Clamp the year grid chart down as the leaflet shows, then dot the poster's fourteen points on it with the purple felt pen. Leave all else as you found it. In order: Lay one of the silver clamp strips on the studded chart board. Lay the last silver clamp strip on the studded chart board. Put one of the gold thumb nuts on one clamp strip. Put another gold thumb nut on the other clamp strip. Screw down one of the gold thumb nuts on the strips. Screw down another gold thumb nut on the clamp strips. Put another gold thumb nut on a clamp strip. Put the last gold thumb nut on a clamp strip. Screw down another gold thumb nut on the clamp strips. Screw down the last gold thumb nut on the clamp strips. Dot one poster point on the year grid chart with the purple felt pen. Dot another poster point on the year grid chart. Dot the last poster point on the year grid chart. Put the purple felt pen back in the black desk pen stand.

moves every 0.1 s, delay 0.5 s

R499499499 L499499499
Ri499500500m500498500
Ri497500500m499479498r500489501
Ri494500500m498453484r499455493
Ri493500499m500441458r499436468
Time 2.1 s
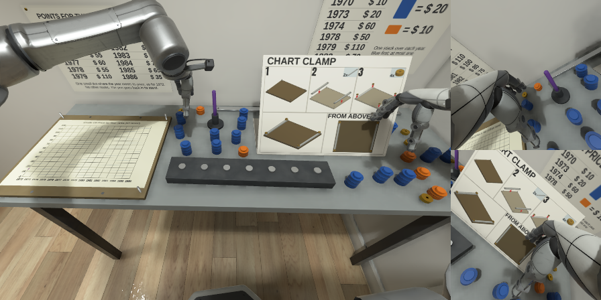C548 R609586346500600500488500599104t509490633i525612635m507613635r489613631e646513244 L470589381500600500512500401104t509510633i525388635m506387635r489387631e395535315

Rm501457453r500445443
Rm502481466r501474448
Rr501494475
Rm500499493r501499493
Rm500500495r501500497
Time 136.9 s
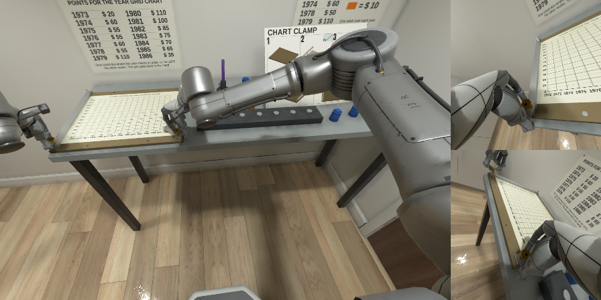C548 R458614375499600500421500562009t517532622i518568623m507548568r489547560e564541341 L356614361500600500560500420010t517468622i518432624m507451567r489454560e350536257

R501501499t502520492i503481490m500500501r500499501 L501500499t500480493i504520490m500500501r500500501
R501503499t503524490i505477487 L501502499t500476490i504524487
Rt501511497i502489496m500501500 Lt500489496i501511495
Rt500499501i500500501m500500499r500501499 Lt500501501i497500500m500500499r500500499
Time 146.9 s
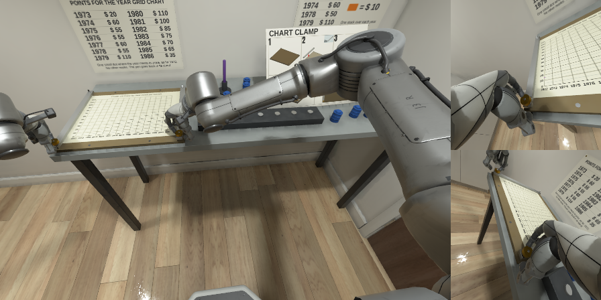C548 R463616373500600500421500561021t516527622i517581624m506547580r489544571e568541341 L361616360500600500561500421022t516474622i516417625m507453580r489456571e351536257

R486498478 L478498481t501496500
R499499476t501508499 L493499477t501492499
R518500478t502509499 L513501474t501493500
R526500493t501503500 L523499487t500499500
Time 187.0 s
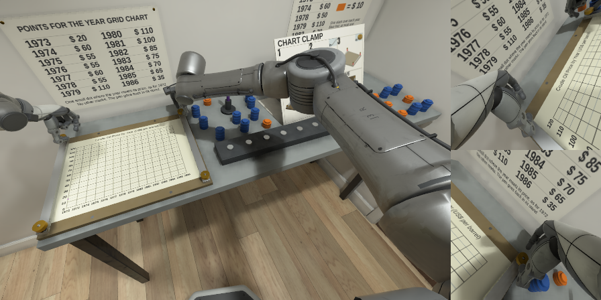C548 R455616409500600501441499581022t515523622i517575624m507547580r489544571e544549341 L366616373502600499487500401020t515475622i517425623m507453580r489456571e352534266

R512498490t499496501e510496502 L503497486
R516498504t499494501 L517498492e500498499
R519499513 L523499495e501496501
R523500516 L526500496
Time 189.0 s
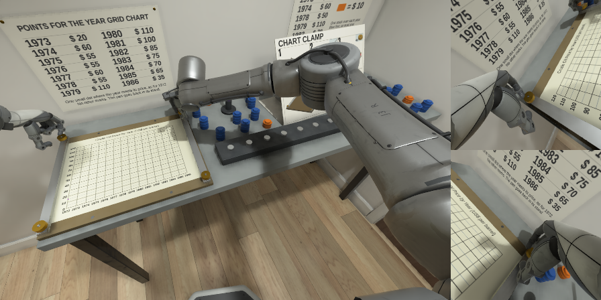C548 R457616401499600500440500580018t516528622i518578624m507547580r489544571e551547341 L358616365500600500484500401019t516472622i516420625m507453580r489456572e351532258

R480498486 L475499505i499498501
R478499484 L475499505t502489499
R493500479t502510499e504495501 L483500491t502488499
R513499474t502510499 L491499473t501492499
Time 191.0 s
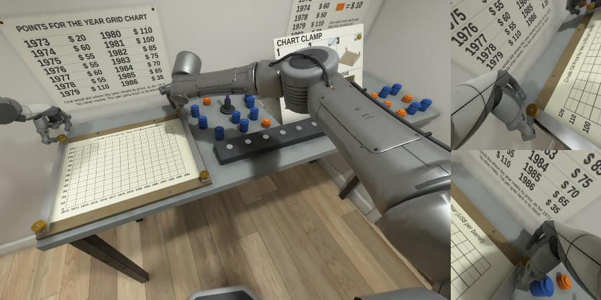C548 R451616407500600499440500580025t514519623i517575624m507547580r489544571e541548340 L357616373500600500484500401023t515478623i517425623m507453580r489456572e353534266

R510500520 L521500509i502510498
R490498524i500494498 L513498525i502509498
R479498513i500499499 L498500524i500503499e509505527
R479500496 L484501512i500499500e505503514
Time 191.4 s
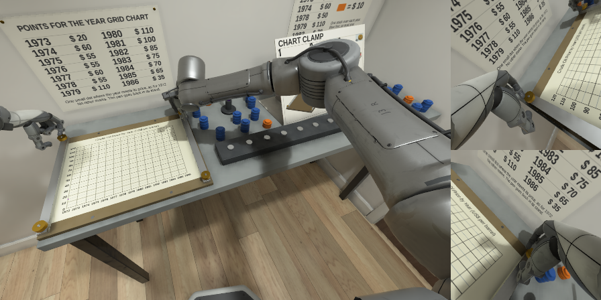C548 R456616401499600500440499580018t516528622i518578625m507547580r489544571e551546341 L358616364500600500484500401019t516471622i516420625m507453580r489456572e351532258

R480499486i500501501 L473499505i499498501e502504507
R478500484t501504499 L468500505t502490500e502503505
R491500479t502509499 L480501491t502487499
R513500474t502510499e525491503 L491499473t501491499
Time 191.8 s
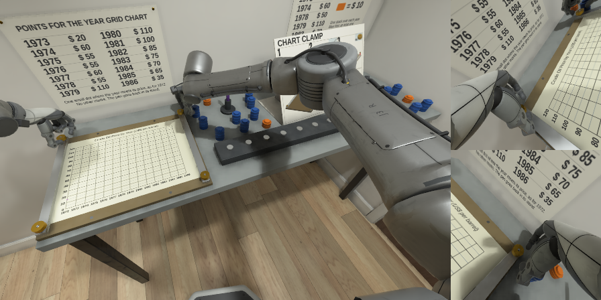C548 R459616410500600499440500580018t516526622i517575624m507547580r489544571e547548341 L365616369500600500483500401017t516473622i518426623m507453580r489456572e351533263

R525497483t501503500 L507495473t500499500
R523496499t500499500 L519495485t500502500
R520500511 L523500494
R521501516i499496498 L525502497t500502500
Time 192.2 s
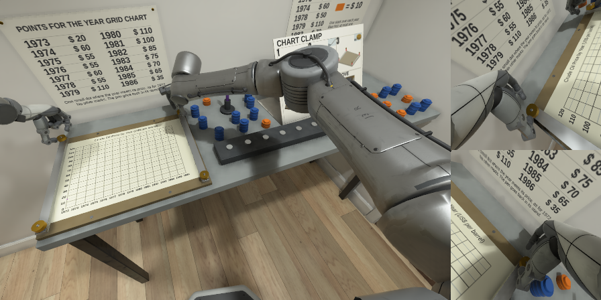C548 R451616407500600499440500580025t515520623i517575624m507547580r489544571e541548340 L357616373500600500484500401022t515478623i517425624m507453580r489456572e353534266

R509501520i499493498 L521501509i502509498
R490498524i500494498 L513499525i502509498
R479499513i500499500 L497500523i500503499
R479500496i500501500 L483501511i500499500
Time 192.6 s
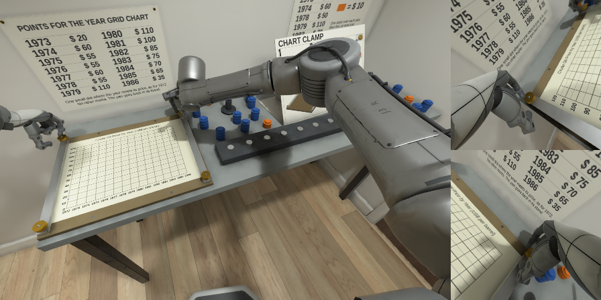C548 R457616401499600500440499580019t516528622i518578625m507547580r489544571e551545341 L358615365500600500484500401019t516471622i516420625m507453580r489456572e351531258

R480499486 L473499505i499498500
R478500484e486498498 L471500506t502489499
R491500479t502509499 L483501492t502487498e499498496
R513499476t502511498 L495499473e494492480
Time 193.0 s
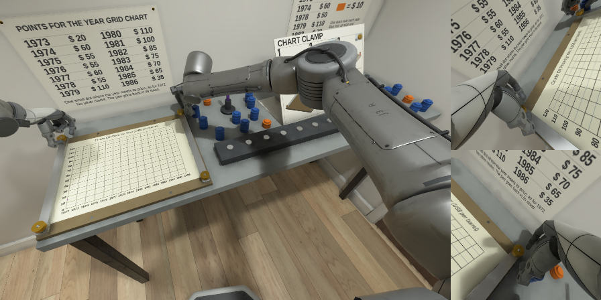C548 R459616410500600499440500580018t516526622i517574623m507547580r489544571e547547341 L365616369500600500483500401017t516473622i518426623m507453580r489456572e351533263

R524497485t501505499 L508495473t500499500
R521497498t500499500 L516495486t500502500
R516500508i500499500 L517500495t499503501
R517500511 L519502496
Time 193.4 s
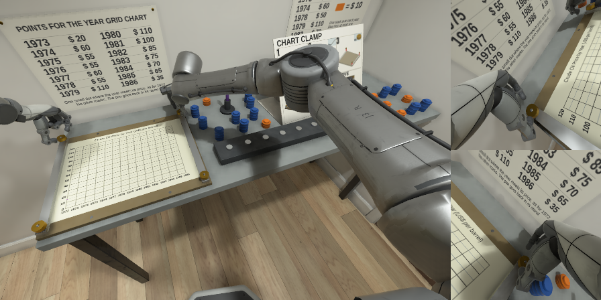C548 R451616407500600499440500580026t514518623i517575623m507547580r489544571e541547340 L357616373500600500484500401023t515479623i517425623m507453580r489456572e352534266

R511499511i499494499 L517500501i501508499
R501498512i500494499 L513499509i502509498
R496499509i500498500 L505499509i501504499
L501501504i500499500
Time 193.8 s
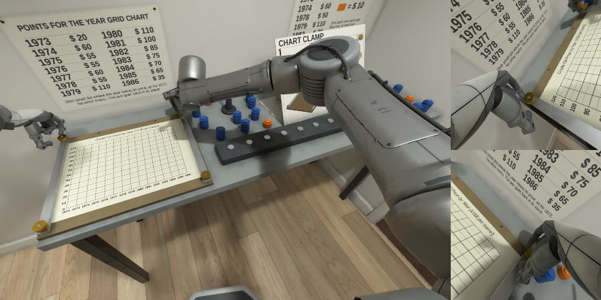C548 R457616401500600500440500580018t516528622i518579624m507547580r489544571e550545341 L358616365500600500484500401019t516472622i516420625m507453580r489456572e351531258

R500499500i500501500
Ri500501500
hold
hold
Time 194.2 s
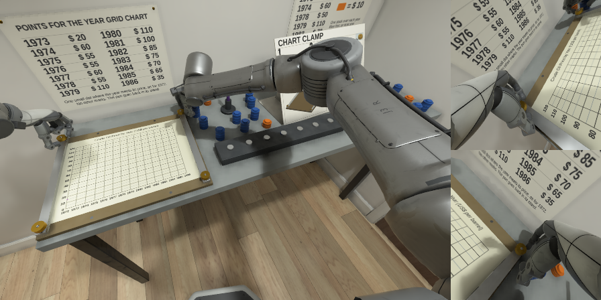C548 R460616407500600499440500580018t516526622i517574623m507547580r489544571e550545341 L364616366500600500483500401018t516474622i517426623m507453580r489456572e351532260

hold
L500499499
hold
hold
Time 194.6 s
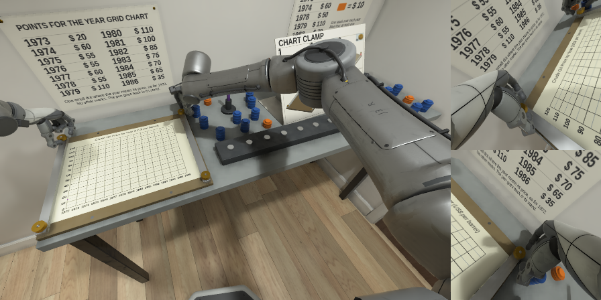C548 R459616408500600499440500580018t516526622i517574623m507547580r489544571e549546341 L365616367500600500483500401018t516474622i518425623m507453580r489456572e352532261

hold
R495499504 L502499508
R490499508 L501499514
R487499502 L494499511
R488499493 L487498506t501495499
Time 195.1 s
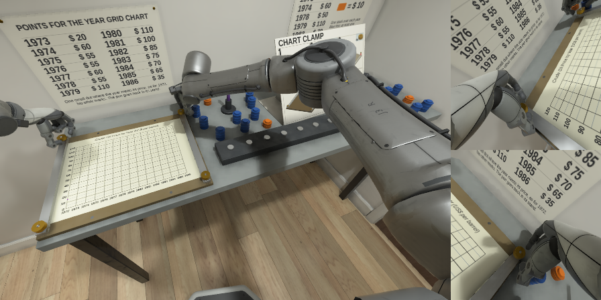C548 R459616408500600500440500580018t516526622i517575623m507547580r489544571e549546341 L364616367500600500483500401018t516474622i518425623m507453580r489456572e352532261

R484499489t501505500 L483498505t502491499
R484499487t501508499 L482498504t502488498
R496499480t502511499e506494501 L486499490t503487498e498498493
R512499475t502513498 L494499474t502491498e494494481
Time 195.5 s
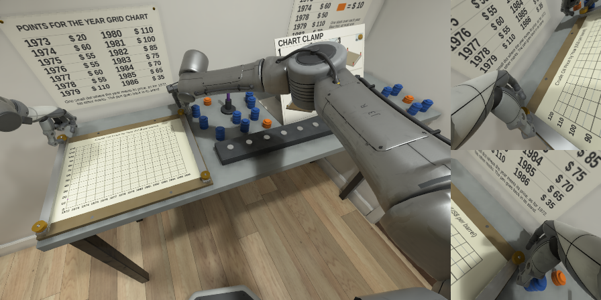C548 R457616410500600499440501580021t515523622i517575623m507547580r489544571e545547341 L364616371500600499483499401024t515480623i518425623m507453580r489456572e352533264

R520497486t501505499 L505496476t500499500e495495484
R519497500t500499500 L515496489t500503501e499498495
R516500509t500496501 L518499496t499504501e501499502
R517500512 L521500499i501504499
